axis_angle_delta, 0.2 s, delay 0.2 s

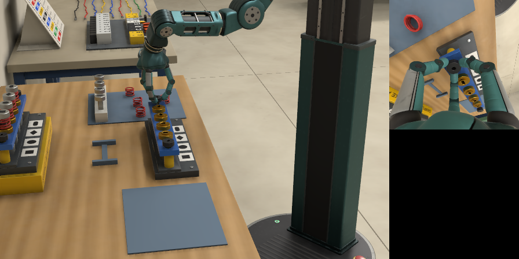R 508 -236 946, 1 12 -99, 2 99 12, 26, tips 0 -22 152, 17 10 152, -19 11 152. Base. Camera 1711 1140 1627, -65 -65 -40, -71 71 -1

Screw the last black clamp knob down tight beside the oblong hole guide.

position: 0.1 -0.1 0.1; rotation: 0.00 0.01 -1.00 52.4; gripper: 1.0; thumb: 0.0 1.7 -0.8; index: -2.1 -1.3 -1.3; middle: 2.3 -1.3 -1.3
base: 0.0 0.0 0.0
